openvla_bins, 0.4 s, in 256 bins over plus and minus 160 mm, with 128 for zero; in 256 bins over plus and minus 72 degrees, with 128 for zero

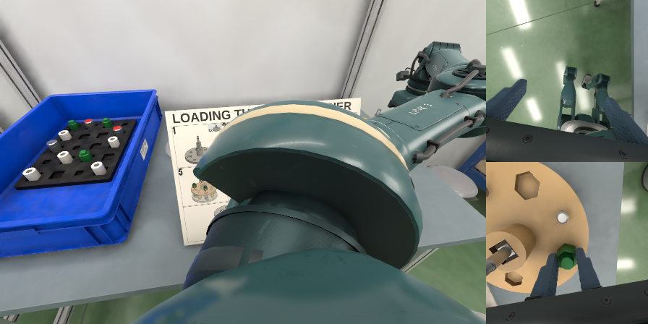R 472 -100 657, 0 74 68, 96 -18 19, 26. L -376 180 -98, 0 74 67, 31 -64 71, 110. Base. Head -72 42. Camera 475, 0 -74 -67

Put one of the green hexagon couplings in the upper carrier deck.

128 128 128 128 128 128 88 128 128 128 128 128 128 255 128 128 128 128 128
